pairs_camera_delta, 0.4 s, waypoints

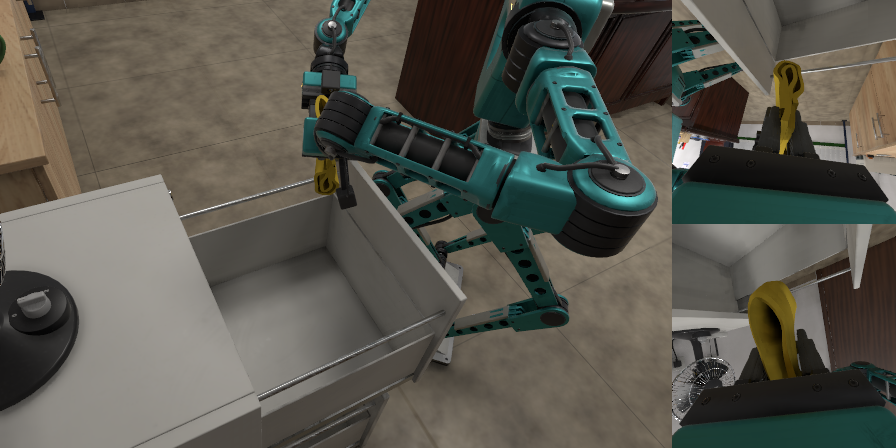R -16 -144 830, -2 96 -27, 99 5 10, 36. L -10 -120 785, -11 2 99, -99 -6 -10, 15. Camera 1326, 11 -66 -74

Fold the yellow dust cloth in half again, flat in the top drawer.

R: position x=-2 y=+7 z=-7 rotation rx=-10.7 ry=+0.1 rz=-0.5 | L: position x=-2 y=-2 z=-11 rotation rx=-10.3 ry=-0.3 rz=-0.7 grip=-2
